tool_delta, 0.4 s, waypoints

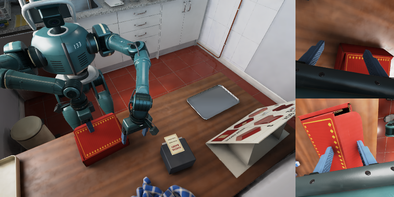R -260 652 416, 8 99 -13, -51 15 85, 55. L -53 653 357, -17 98 -11, -84 -21 -50, 90. Base. Camera 1637, 1 75 66, 100 -1 0

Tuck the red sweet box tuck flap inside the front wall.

R500501503507499500503 L503549541501506500500 B500501500
